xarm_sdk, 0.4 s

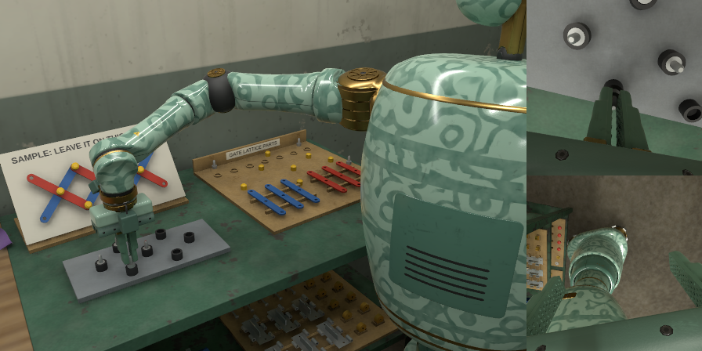R 344 -201 332, 0 0 -100, 0 -100 0, 110. L -264 586 54, 0 0 -100, 93 -38 0, 7. Base. Camera -804 -140 628, 74 53 -42, 57 -82 -3
right.set_servo_cartesian([343.8, -201.0, 331.8, 180.0, 0.1, 0.0])
right.set_gripper_position(850)
left.set_servo_cartesian([-264.1, 585.7, 53.8, -179.9, 0.1, 67.9])
left.set_gripper_position(52)
base.move(0.0, 0.0, 0.0)

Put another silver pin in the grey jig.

right.set_servo_cartesian([343.9, -201.1, 331.7, 180.0, 0.1, 0.0])
left.set_servo_cartesian([-263.8, 585.9, 50.9, -179.9, 0.1, 67.9])
left.set_gripper_position(44)
